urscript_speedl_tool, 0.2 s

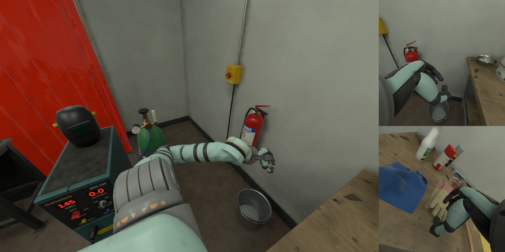R 428 444 -148, -1 100 0, 98 0 20, 25, tips 13 13 91, 13 65 91, 5 37 63. L 297 404 311, 61 71 -34, -54 6 -84, 6, tips 14 -26 91, 15 -52 92, 6 -37 62. Base. Head 66 32. Camera 729, -3 55 84, 100 5 0

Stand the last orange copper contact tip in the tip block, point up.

speedl(in_tool([-0.004, 0.002, 0.001, 0.00, 0.00, 0.00]), a=5) # right
rq_move(174) # right
set_thumb([0.000, 0.000, 0.000]) # right
set_index([0.000, 0.000, 0.000]) # right
set_middle([0.000, 0.000, 0.000]) # right
speedl(in_tool([0.004, 0.002, 0.002, 0.00, 0.00, 0.00]), a=5) # left
rq_move(238) # left
set_thumb([0.000, 0.000, 0.000]) # left
set_index([0.000, 0.000, 0.000]) # left
set_middle([0.000, 0.000, 0.000]) # left
set_base([-0.010, 0.065, -0.19])
set_head([0.00, 0.00])
